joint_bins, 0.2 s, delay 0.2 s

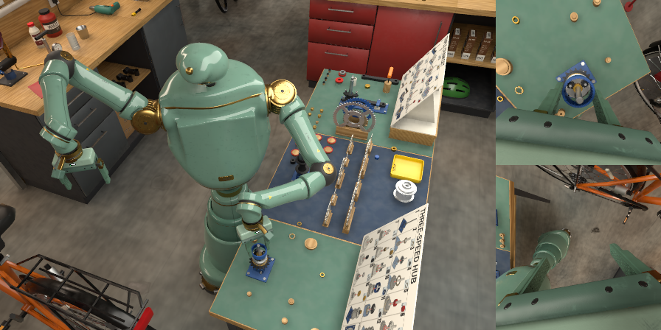R joints 18 138 -9 116 164 -93 39, 306 -419 1269, 0 0 -100, 0 -100 0, 110. L joints 65 22 -73 101 94 -122 -52, 463 79 978, 20 5 -98, 25 -97 0, 54. Torso joints 407. Base. Camera 1147 38 2143, -68 4 -73, 13 99 -8

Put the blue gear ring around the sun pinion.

128 128 128 128 128 128 128 255 127 128 128 127 126 129 127 107 128 128 128 128
